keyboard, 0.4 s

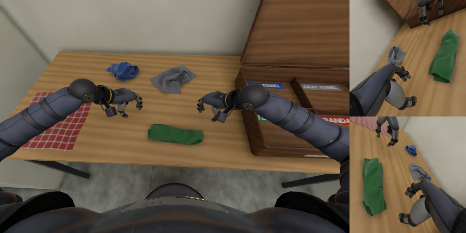R 138 504 328, 0 100 -1, -64 0 77, 51, tips 15 14 124, 24 79 125, 7 80 125, -10 40 66, -21 39 60. L -185 514 351, 0 100 -1, -70 0 -71, 50, tips 15 -14 124, 24 -79 126, 6 -79 125, -10 -40 66, -21 -39 60. Base. Head 0 58. Camera 621, 0 85 53, 100 0 0

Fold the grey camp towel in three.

R> a35 r13 w41 e6 x1 L> a6 r23 w48 q6 x1
